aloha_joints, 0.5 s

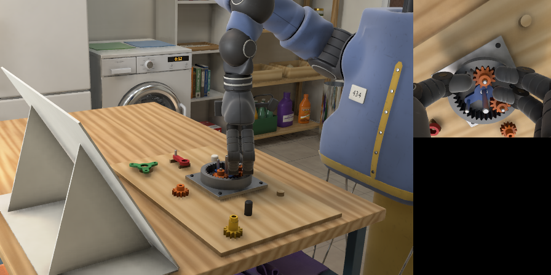R joints 123 19 -108 116 -66 26 129, 611 48 43, -4 5 -100, 50 87 2, 28, tips 0 -25 158, 15 26 160, -15 26 160. Torso joints 480. Camera 1212 891 450, -50 -81 -31, -86 51 3
[2.152, 0.323, -1.891, 2.032, -1.156, 0.462, 2.243, 0.18, 0.000, -0.025, 0.158, 0.015, 0.026, 0.160, -0.015, 0.026, 0.160, 0.480]

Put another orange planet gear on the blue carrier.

[2.182, 0.314, -1.890, 1.994, -1.176, 0.509, 2.129, 0.24, 0.000, -0.032, 0.159, 0.015, 0.030, 0.160, -0.015, 0.030, 0.160, 0.480]
